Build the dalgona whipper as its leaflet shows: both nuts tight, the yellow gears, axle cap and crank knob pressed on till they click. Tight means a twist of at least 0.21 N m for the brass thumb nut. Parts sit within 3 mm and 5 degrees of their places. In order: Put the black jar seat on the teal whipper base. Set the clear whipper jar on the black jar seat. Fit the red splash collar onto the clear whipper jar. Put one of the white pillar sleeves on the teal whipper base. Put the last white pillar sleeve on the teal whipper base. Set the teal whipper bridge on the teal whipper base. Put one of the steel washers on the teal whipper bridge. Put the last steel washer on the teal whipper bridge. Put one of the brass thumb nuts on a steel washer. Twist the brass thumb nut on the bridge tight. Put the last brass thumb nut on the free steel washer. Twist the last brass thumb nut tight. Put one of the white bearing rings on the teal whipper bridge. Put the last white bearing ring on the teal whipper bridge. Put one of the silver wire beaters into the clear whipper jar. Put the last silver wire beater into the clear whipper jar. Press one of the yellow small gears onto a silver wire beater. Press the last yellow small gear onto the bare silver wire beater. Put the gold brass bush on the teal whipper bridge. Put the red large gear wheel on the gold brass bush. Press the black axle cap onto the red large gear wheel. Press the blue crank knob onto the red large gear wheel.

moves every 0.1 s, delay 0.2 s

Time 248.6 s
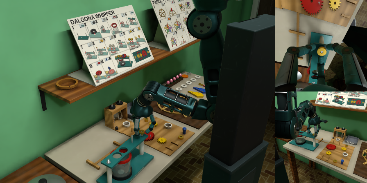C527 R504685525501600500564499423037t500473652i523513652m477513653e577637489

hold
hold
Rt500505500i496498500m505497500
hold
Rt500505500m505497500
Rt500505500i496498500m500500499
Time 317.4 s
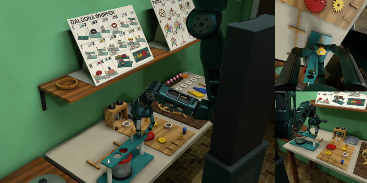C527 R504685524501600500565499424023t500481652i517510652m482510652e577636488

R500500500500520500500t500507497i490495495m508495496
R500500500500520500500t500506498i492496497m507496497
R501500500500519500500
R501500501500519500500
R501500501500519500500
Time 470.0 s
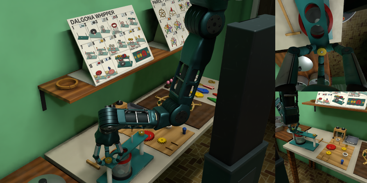C527 R471686477500600500522500402036t500474652i523513652m477513652e535637487

R499499498500481500500
R500500499500474500500
R500500500500470500500
R501499501500470500500
R501499501500470500500
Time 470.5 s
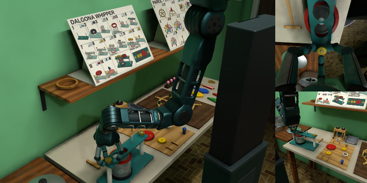C527 R471685477501600500552499415037t500473652i523513652m477513652e540638489

R500500501500469500500
R500500500500469500500
R500500500499470501500
R501500500499470501500
R501500500500469500500
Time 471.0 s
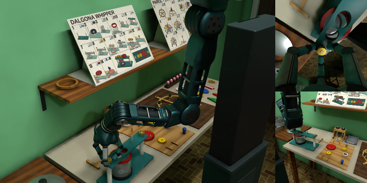C527 R471685477501600501590499457037t500473652i523513652m477513652e548639493

R500500500500475500500
R499500501500488500500
R500500500500497500500
R500500500
Rt500505500i496498500m504498500
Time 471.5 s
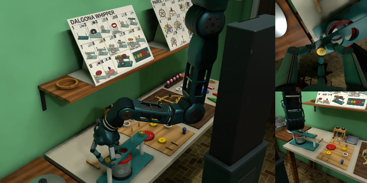C527 R471685477501600501600499495037t500473652i523513652m477513652e550640495

hold
Rt500505500i496498500m504498500
Rt500505500i496497500m504498500
Rt500505500i496497500m504498500
Rt500505500i496497500m501499500
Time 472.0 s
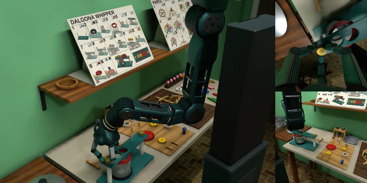C527 R471685477501600501600499495027t500479652i519511652m481511652e551640495

Rt500502498i497498498m503498498
Rt500507496i490494495m510494495
Rt500509495i488493493m513493493
Rm512493494
R500500500500503500500
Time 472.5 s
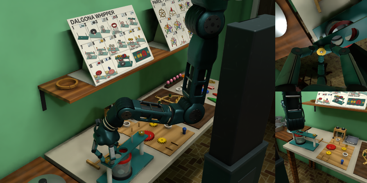C527 R471685477501600501600499495022t500482652i516510652m482510652e551640495

R500499500500511500500t500508497
R500499500500517500500i490494495
R500499500500519500500
R500499499500519500500
R500499500500520500500
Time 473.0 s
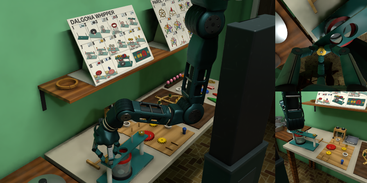C527 R471685477501600500597499474022t500482652i516509652m482510652e549639494

R500499500500519500500t500509496i488494494
R500500500500519500500t500508497i489494495
R500499500500519500500
R500499499500519500500
R500499499500519500500
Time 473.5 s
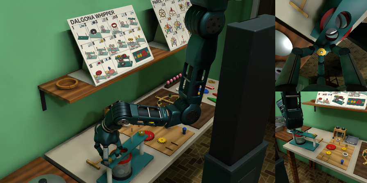C527 R471685477501600500581499441022t500482652i516510652m482510652e545639492

R500499499500519500500t500509496i487493494m513492494
R500499499500519500500t500510495i486492492m514491493
R500499499500519500500t500512494i484491491m516491492
R499500499500519499500
R499500499500519499500i484492491
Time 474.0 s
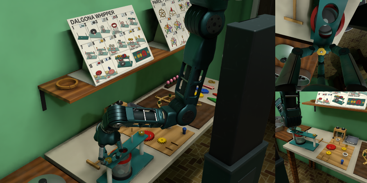C527 R471685477500600500555500416021t500482652i516509652m483510652e541638490

R499500499500519500500
R500500499500519500500
R499500500500516500500
hold
hold
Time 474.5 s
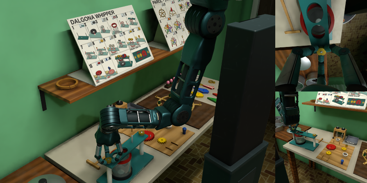C527 R472685477500600500524500403021t500483652i516509652m483510652e535637487

R500500500
hold
hold
hold
hold
hold
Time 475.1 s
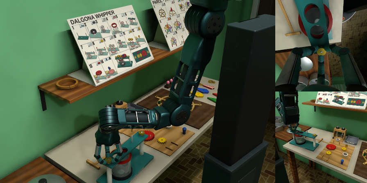C527 R472685477500600500522500403023t500482652i517510652m482511653e535637487

Ri484492492m516491491
hold
Ri484492492
Rt500506497i492496496m508495496
Rt500501500i499500500m500500501
Rt500499500i501500500m499500500
Rt500498500i501501500m499501500
Rt500498499i501501499m499501499
Rt500498500i502501500m498501500
Rt500494500i505503500m495503500
Rm497502500
hold
Rt500498500
R500500500500496500500
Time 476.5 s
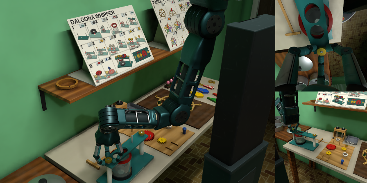C527 R471685477500600500522500403035t500475652i522513652m477513652e535637487

R499500500500488500500
R499500500500480500500
R500500499500474500500
R500499499500471500500
R500499500500470500500
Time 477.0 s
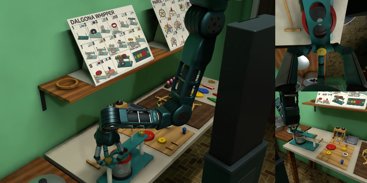C527 R471685477501600500543499410037t500473652i523513652m477513652e539638489

R500500501500469500500
R500500500500469501500
R501501500499470501500
R500501500499470500500
R499500500500469500500
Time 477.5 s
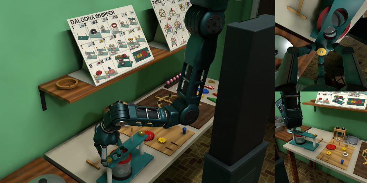C527 R471685477501600500585500448037t500473652i523513652m477513652e547639493

R500499500500469500500
R500499500500476501500
R500500501500489501500
hold
R500500500
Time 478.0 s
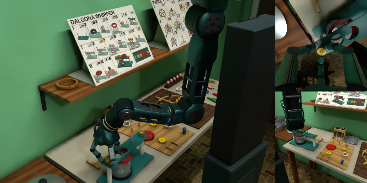C527 R471685477500600501600500495037t500473652i523513652m477513652e551640495

Rt500504500i496498500m504498500
hold
Rt500504500i496498500m504498500
Rt500504500i496498500m504498500
Rt500504500i496498500m504498500
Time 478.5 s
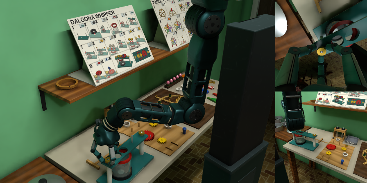C527 R471685477500600500600500495029t500477652i520511652m480511652e551640495

Rt500504500i500500501m499500500
Rt500504501i501500500
Rt500499500i498499499m502499499
Rt500503498i491495496m509495497
Rt500508495i485492493m515492493
Rt500512494i482490491m518490491
hold
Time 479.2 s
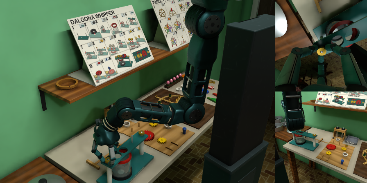C527 R471685477500600500600500495022t500482651i517510652m482510652e551640495

R499500500500504500500
R499499500500512500500
R500499500500517500500
R500500501500519500500
R500500501500519500500
R500499501500519500500
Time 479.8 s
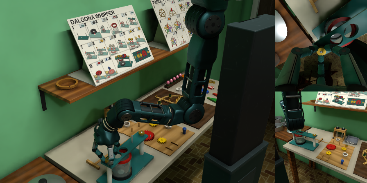C527 R471685477501600500597500477022t500482651i517510652m483510652e549639494

R500500501500519500500
R500500501500520500500
R500500501500519500500
R500500501500519499500
R500500501500519499500
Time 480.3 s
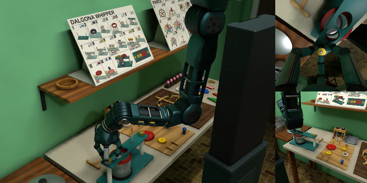C527 R471686477500600500582500443022t500482651i517510652m482510652e546639492

R500500501501519500500
R500499501501519500500
R500499501500519500500
R500499502500520500500
R500499502500519499500
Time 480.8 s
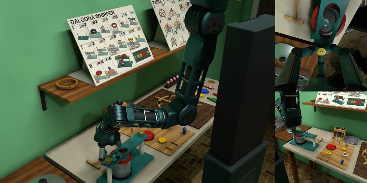C527 R471685477500600500557500418022t500482651i517510652m482510652e541638490

R500499501500519499500
R500499501500519500500
R500499501500515500500
hold
hold
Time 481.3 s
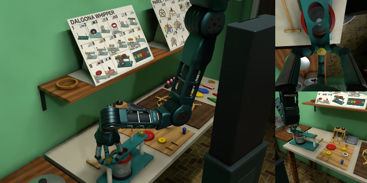C527 R471685477500600499525499403022t500483651i517510652m483510652e535637487

hold
R500499502500500500500t500505498i492495496m509495496
Rt500501500i499500500m501500500
Rt500499500i501500500m499500500
Rt500498500i501500500m499501500
Rt500497499i501501499m499501499
Rt500497500i501501499m498501499
Rt500495500i504502499m496502499
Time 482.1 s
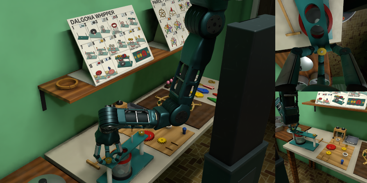C527 R471685478500600500522500402027t500481652i520511653m480511653e535637487

Rt500495501m497502500
Rt500496501
hold
R500501499500496500500
R500501499500488500500t500499500
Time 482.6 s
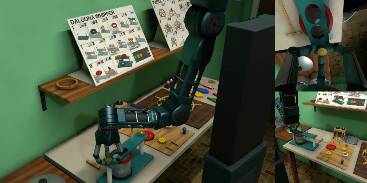C527 R471685478500600499522499402036t500474652i523513652m477513652e535637487

R500501499500480500500
R500501499500474500500
R500500500500470500500
R500500501500469500500
R500500500500469500500
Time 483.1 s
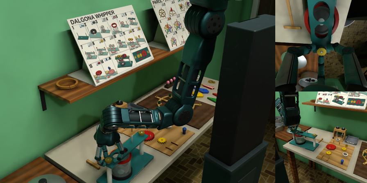C527 R471686477501600500552499415037t500473652i524514652m477513652e541638490

R500500500500470501500
R500500501499470501500
R501500501499470500500
R501499500500469500500
R500500500500469500500
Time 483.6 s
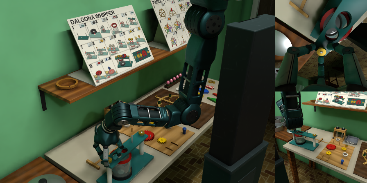C527 R471686477501600500590499457037t500473652i524514652m477513652e548639494

R499500500500476501500
R500500501500489501500
hold
R500500500
Rt500504500i497498500m504498500
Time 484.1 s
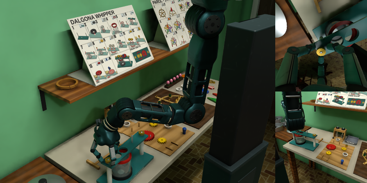C527 R471686477500600501600500495037t500473652i524514652m477513652e551640495

hold
Rt500504500m504498500
Rt500504500i497498500m504498500
Rt500504500i497498500m502499500
Rt500504500i497498500m499500500
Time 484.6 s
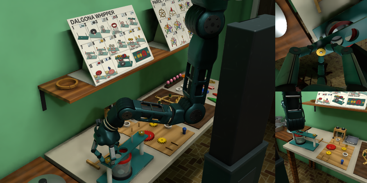C527 R471686477500600500600500495029t500478652i520512652m480511653e551640495

Rt500499500i497498500
Rt500499500i497498501
R501500500500504500500i497498501
R501500500500512500500i496498500
R500500500500517500500
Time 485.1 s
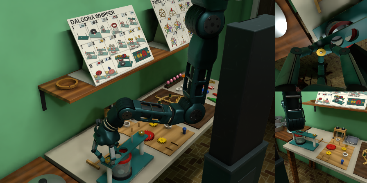C527 R471686478500600501600500493026t500479653i516509653m479512653e551640495

R499500500500519500500t500504498i494497497m506497498
R499500499500519500500t500508497i491495495m510494496
R499500499500519500500t500509496i488493493m513493494
R499499499500519500500t500509496i487492492m513492493
R500499499500520500500t500509496i485491491m515491492
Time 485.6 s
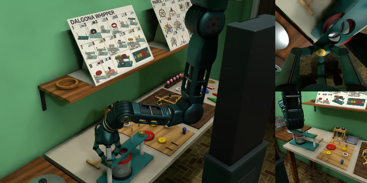C527 R471686478501600500592500460021t500482651i514508652m481511652e548639494

R500499500500520500500t500510495i484491490m516491491
R500499500500519500500i484491491m516491492
R499499500500519500500
R500499500500519500500
R499499500500519500500
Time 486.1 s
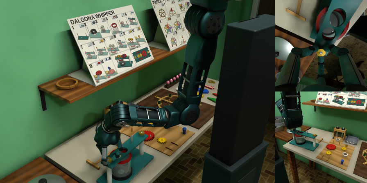C527 R472686478501600500571500430020t500483651i514508652m481511652e544639491

R499499500500519500500
R499498500500519500500t500508497i486492492m515492493
R499499500500520500500t500509496i484491491m517491491
R499499501500520500500
R499499501500519500500i484491491
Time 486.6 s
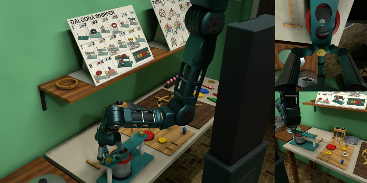C527 R472686478500600500541499409020t500483651i514508652m481511652e539638489

R499499501500515500500
hold
hold
hold
R500500501
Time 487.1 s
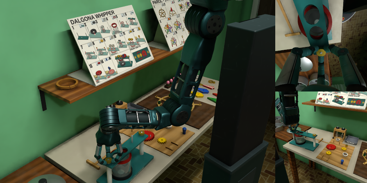C527 R472686477500600499522499402020t500483651i514508652m481511652e536637487

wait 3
R500500500i484492491m517491491
Ri484492491m517492491
Ri484492491m517492491
Ri484492491m517492492
Rt500507497i488494494m512494494
Rt500502499i496498498m504498498
Rt500499500i501500500m499500500
Rt500499500i501501500
Rt500498500i501501500m499501500
Rt500498500i502501500m498501500
Rt500494500i506504500m496503500
Rt500494501i507504500
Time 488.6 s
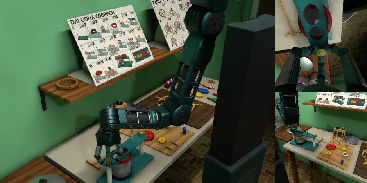C527 R472686477500600499522499402025t500481651i516509652m479512652e536637487

Rm499501500
Rt500498501m501499500
R499500500500498500500t500499500
R497499500500492500500t500499500
R495498499500484500500
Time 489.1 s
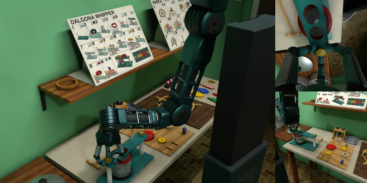C527 R472686477500600499523499403037t500474652i523513652m476514652e536637487

R496499499500476500500
R499499500500471500500
R501500501500469500500
R501500500500469500500
R500500500500470500500
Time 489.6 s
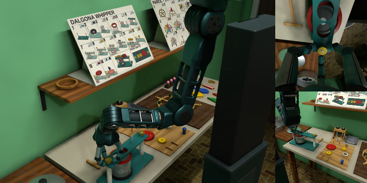C527 R470685477501600500558499419037t500474652i523513652m477513652e541638490

R500500500500470501500
R500500499500469501500
R501500499500469500500
R500499500499470500500
R500499501499473500500
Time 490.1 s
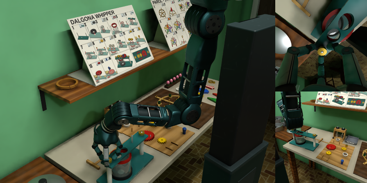C527 R470685477501600501593499464037t500474652i523513652m477513652e548639494

R500500501500484501500
R500500501
R500500500500499500500
R500500500t500503500i497498500m503499500
Rt500504500i496497500m504498500
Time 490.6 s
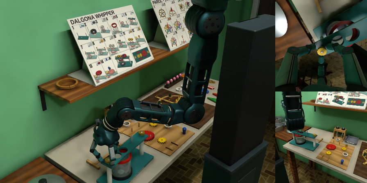C527 R470685477500600500600500495037t500474652i523513653m477513652e550640495

Rt500504500i496497500m504498500
Rt500504500i495497500m504498500
Rt500504500i495497500m501500500
Rt500504501i500500499
Rt500504500i500500499
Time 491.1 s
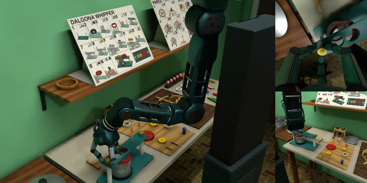C527 R470685477500600500600500495027t500479652i519511653m480511653e550640495

Rt500505500
Rt500506500
Rt500503498i495497498m505497498
Rt500507496i488493495m512493495
Rt500512493i482490491m518490491
R500500500500502500500
R500500501500509500500
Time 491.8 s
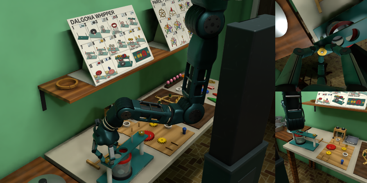C527 R470685477500600500600500495022t500484652i518510652m481511652e550640495

R501500501500516500500
R501500501500519500500
R501500500500519500500
R500500500500519500500
R500500500500519500500
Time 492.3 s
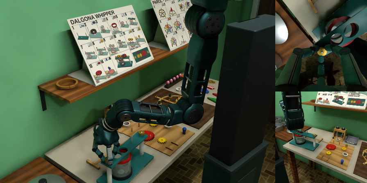C527 R470685477500600500596500472022t500485652i518510652m481511652e549639494

R500499500500519500500
R500499499500519500500
R500499499500519500500
R500499499500519500500
R500500499500519500500
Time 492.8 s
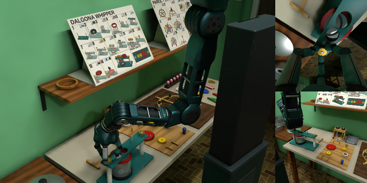C527 R471685478500600500580500440022t500485652i518510652m481511652e545639492

R500500498500519500500
R500499499500519499500
R500499499500519499500
R500500499500519500500
R500500499500519500500i483492491m517492491
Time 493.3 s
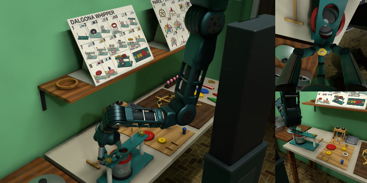C527 R471685478501600500553499415021t500485652i518510652m481511652e539638489

R500500499500519500500i483492491m517492491
R500500499500517500500i483492492m517492492
R499500499500510500500t500510495i483492492m517492492
Ri483492492m517492492
Ri483492491m517492492
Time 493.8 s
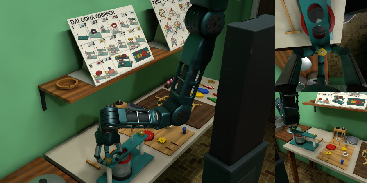C527 R471686478500600500523500403021t500485652i518510652m482511652e535637487

Ri483492491m517492492
Rt500507496i488494494m512495494
Rt500502499i496498499m504498499
Rt500499500i501500500m499500500
Rt500499500m499501500
Rt500498500i501501500m498501500
Rt500498500i501501500m498501500
Rt500492500i505503500m495503500
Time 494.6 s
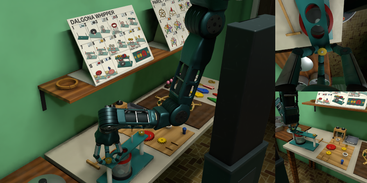C527 R471686478500600500522500402026t500483652i520512653m480511652e535637487

Rt500492500i505503499m497502500
Ri503502500m499501500
Ri499500500
R501500500500499500500t500499500
R500500498500492500500
R499500497500483500500
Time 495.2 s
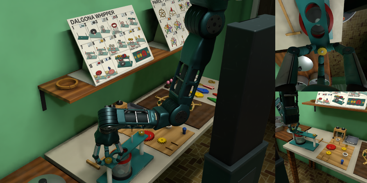C527 R471686478500600500522500403037t500474652i524514652m477513652e535637487

R500500499500475500500
R501500501500471500500
R501500501500470500500
R500500500500470500500
R500500500500469500500
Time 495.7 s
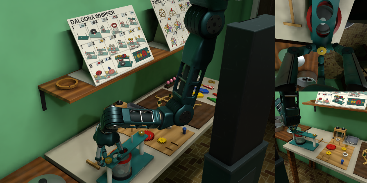C527 R471686477501600500559500419037t500474652i523513652m477513652e541638490

R500500500500469500500
R500500500499470500500
R500500501499470500500
R500500501500469501500
R501500500500472501500
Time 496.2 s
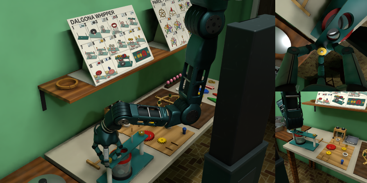C527 R471686477501600500593499464037t500474652i523513652m477513652e548639494

R500500500500484501500
R500500500500495500500
hold
Rt500503500i497498500m503499500
Rt500504500i496498500m504498500
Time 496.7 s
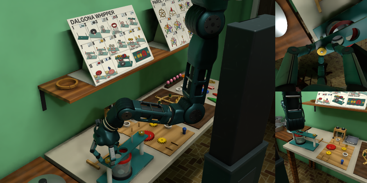C527 R471686477501600501600499495037t500474652i523513652m477513652e550640495

Rt500504500i496498500m504498500
Rt500504500i496498500m504498500
Rt500504500i496498500m504498500
Rt500504500i496497500m504498500
Rt500504500i500500499m500500499
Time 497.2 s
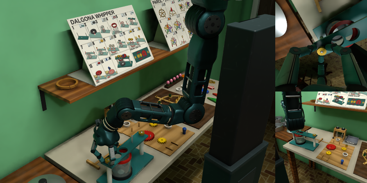C527 R471686477501600501600499495026t500479652i519511653m481511652e550640495

Rt500501500i497498499m502499499
Rt500505498i491495496m509495496
Rt500510495i484491492m515491493
R500500500500502500500t500512494i482490490m518490491
R500500500500508500500
R500499500500515500500
R500499501500519500500
